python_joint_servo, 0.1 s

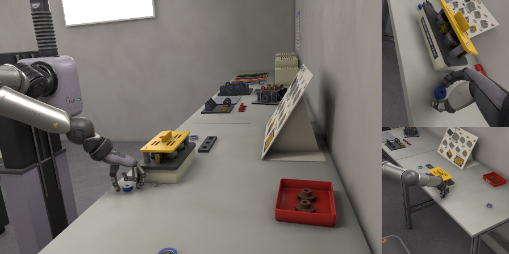R joints 143 76 8 114 -90 -21 -1, 447 -273 15, 1 0 -100, 87 50 1, 41, tips 12 13 105, 20 66 106, 5 66 105, -8 34 55. Torso joints 778. Base. Camera 856 -994 380, -28 93 -25, 96 27 -8
arm.servo_j([2.502, 1.321, 0.144, 1.985, -1.579, -0.374, -0.015])
arm.gripper.move(0.041)
arm.move_thumb(0.012, 0.013, 0.105)
arm.move_index(0.020, 0.066, 0.106)
arm.move_middle(0.005, 0.066, 0.105)
arm.move_ring(-0.008, 0.034, 0.055)
torso.move(0.778)
base.move(0.000, 0.000, 0.000)

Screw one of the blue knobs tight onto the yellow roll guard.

arm.gripper.move(0.033)
arm.move_thumb(0.012, 0.017, 0.105)
arm.move_index(0.020, 0.061, 0.106)
arm.move_middle(0.005, 0.061, 0.105)
